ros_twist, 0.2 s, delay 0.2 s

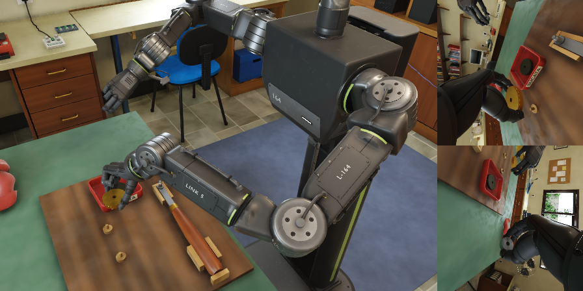R 485 -355 152, 51 -47 -72, 68 73 0, 21, tips 13 22 104, 20 56 106, 5 55 105, -8 36 47, -18 35 43. L 576 -59 98, 48 4 -88, -9 100 0, 48, tips 13 -9 105, 20 -69 105, 6 -69 105, -8 -35 47, -18 -36 43. Base. Camera 684 566 723, -41 -67 -62, -86 51 1

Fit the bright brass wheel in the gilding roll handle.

right_twist: {linear: {x: 0.000, y: 0.000, z: 0.000}, angular: {x: 0.00, y: 0.00, z: 0.00}}
right_gripper: {position: 0.006}
right_thumb: {thumb_x: 0.000, thumb_y: 0.000, thumb_z: 0.000}
right_index: {index_x: 0.000, index_y: 0.000, index_z: 0.000}
right_middle: {middle_x: 0.000, middle_y: 0.000, middle_z: 0.000}
right_ring: {ring_x: 0.000, ring_y: 0.000, ring_z: 0.000}
right_little: {little_x: 0.000, little_y: 0.000, little_z: 0.000}
left_twist: {linear: {x: -0.192, y: -0.063, z: 0.001}, angular: {x: 0.01, y: 0.00, z: -0.28}}
left_gripper: {position: 0.033}
left_thumb: {thumb_x: 0.000, thumb_y: 0.000, thumb_z: 0.000}
left_index: {index_x: 0.000, index_y: 0.000, index_z: 0.000}
left_middle: {middle_x: 0.000, middle_y: 0.000, middle_z: 0.000}
left_ring: {ring_x: 0.000, ring_y: 0.000, ring_z: 0.000}
left_little: {little_x: 0.000, little_y: 0.000, little_z: 0.000}
cmd_vel: {linear: {x: 0.000, y: 0.000}, angular: {z: 0.00}}
